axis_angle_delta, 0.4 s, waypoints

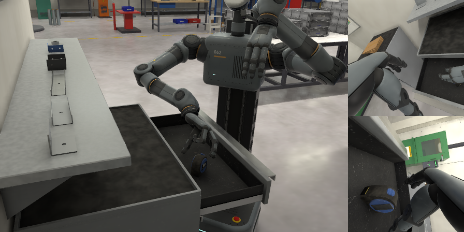R 657 48 939, 67 6 -74, 15 96 22, 96, tips 17 -12 122, 29 103 124, 6 106 125, -13 40 70. L 570 186 1235, 0 0 -100, -100 0 0, 96, tips 17 13 122, 29 -106 123, 6 -107 125, -18 -107 121. Camera 1558 365 1489, -83 -38 -40, -42 91 2

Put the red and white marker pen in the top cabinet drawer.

right position: 0.2 -0.3 0.9; rotation: 0.46 0.66 -0.59 2.1; gripper: 9.0; thumb: 0.0 0.6 0.1; index: 0.0 -0.7 0.0; middle: 0.0 -0.8 0.0; ring: 0.0 0.0 -0.3
left position: 0.0 0.0 0.0
